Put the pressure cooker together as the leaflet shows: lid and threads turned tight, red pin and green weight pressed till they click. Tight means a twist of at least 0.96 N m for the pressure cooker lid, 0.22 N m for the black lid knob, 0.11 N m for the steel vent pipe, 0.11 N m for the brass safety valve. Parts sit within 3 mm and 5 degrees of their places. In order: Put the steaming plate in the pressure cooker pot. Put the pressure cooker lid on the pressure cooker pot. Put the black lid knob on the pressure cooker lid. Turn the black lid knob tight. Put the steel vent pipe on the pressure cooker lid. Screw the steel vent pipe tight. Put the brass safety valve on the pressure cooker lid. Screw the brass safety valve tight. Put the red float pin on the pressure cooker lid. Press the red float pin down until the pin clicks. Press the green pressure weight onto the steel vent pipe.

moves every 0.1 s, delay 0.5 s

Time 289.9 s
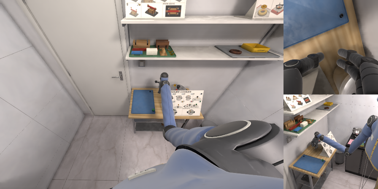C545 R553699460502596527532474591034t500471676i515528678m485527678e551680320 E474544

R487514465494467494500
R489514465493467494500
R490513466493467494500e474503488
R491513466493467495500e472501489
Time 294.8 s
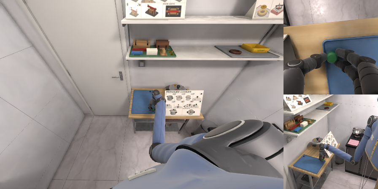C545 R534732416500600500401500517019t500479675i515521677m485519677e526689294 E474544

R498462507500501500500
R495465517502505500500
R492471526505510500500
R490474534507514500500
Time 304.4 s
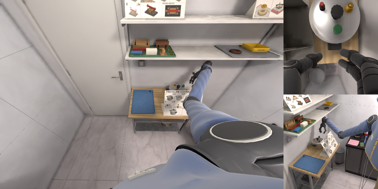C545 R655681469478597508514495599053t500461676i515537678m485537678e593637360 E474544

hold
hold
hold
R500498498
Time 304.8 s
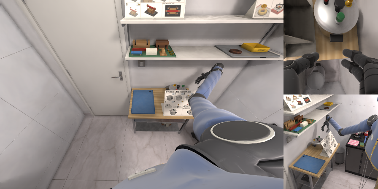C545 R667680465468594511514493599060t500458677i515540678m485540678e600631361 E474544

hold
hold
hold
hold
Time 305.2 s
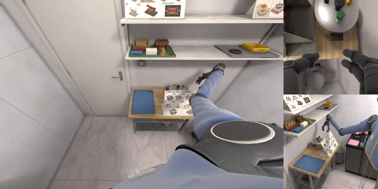C545 R667680464468594512514492599060t500458677i515540678m485540678e601631360 E474544

hold
hold
hold
hold
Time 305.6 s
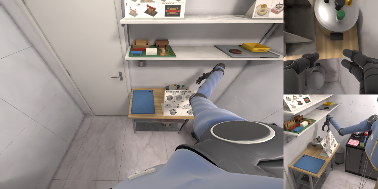C545 R667680464468594512514492599060t500458677i515540678m485540678e600631360 E474544

hold
hold
hold
hold
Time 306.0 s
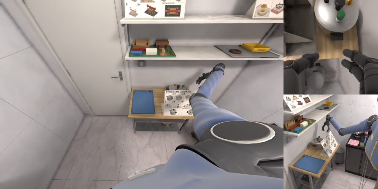C545 R667680464468594512514492599060t500458677i515540678m485540678e601631360 E474544

hold
hold
hold
hold
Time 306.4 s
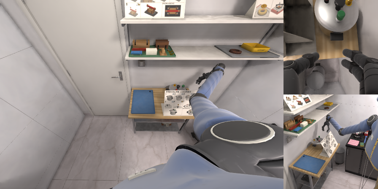C545 R667680464468594512514492599060t500458677i515540678m485540678e601631360 E474544

done
